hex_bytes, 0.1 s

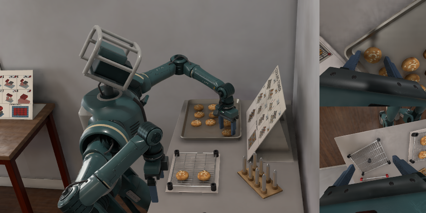R -107 893 1065, 0 100 0, 16 0 99, 110. L 202 1096 1679, 0 100 0, -59 0 81, 68. Base. Camera 1127, -5 49 87, 99 11 0

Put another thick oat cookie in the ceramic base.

80080080080080080000080480682680080080060C800800800
